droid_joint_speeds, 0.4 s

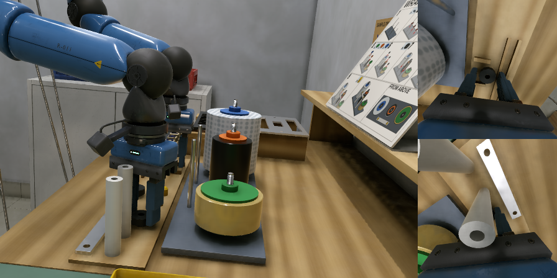R joints 11 -3 83 0 -80 -81, 399 -277 26, 0 1 -100, -94 34 0, 33. L joints -32 5 74 0 -79 122, 396 17 27, 0 0 -100, -100 0 0, 46. Torso joints 843. Base. Camera 525 -860 303, -5 97 -24, 99 7 8

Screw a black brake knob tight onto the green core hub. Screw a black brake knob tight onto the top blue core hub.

[0.00, 0.00, 0.00, 0.00, 0.00, 0.00, 1.00, -0.01, 0.00, 0.00, -0.01, 0.00, 0.01, 1.00, 0.000, 0.000, 0.000, 0.000]
